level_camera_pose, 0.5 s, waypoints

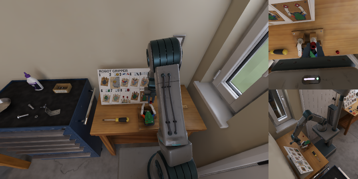R 127 663 500, 0 99 -17, 100 0 4, 19. Base. Camera 770, 0 73 68, 100 0 0
R532666375500599483600500504019 B500500500

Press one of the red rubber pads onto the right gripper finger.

R532668375500599483600500504000
